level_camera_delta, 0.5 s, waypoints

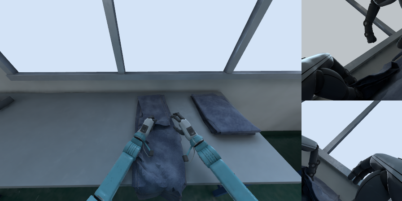R 135 471 365, -39 54 75, -22 -84 49, 51, tips 15 14 124, 21 80 125, 4 80 125. L 24 510 402, 39 55 74, -23 84 -50, 0, tips 15 -37 126, 22 -52 126, 4 -52 126. Base. Head 0 40. Camera 551, 0 64 77, 100 0 0

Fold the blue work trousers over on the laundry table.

R500500500500500500501t500500500i500500500m500500500 L498511497500499500499t504464484i496523489m501511495 B500500500
